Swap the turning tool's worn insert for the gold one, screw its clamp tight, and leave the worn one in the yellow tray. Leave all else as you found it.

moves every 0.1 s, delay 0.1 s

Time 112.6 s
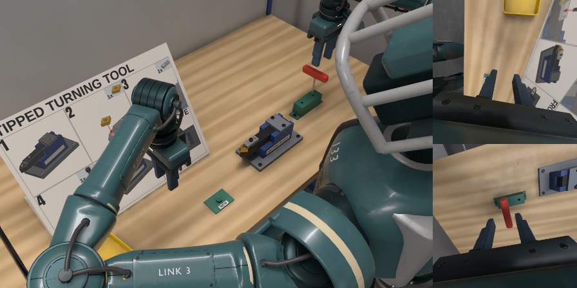C547 R571656470500600500427500432040e644618466 L477661374500600500432500573032e457618302

hold
hold
hold
R500501500
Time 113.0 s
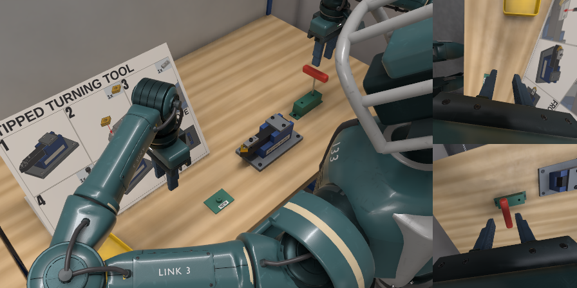C547 R571656470500600500427500432040e644618466 L477661374500600500432500573032e457618302

hold
hold
hold
hold
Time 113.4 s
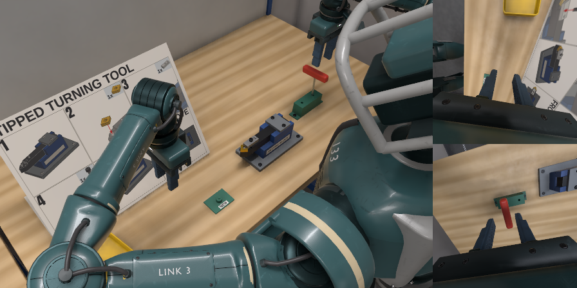C547 R571656470500600500426500432040e644618466 L477661374500600500432500573032e457618302

done
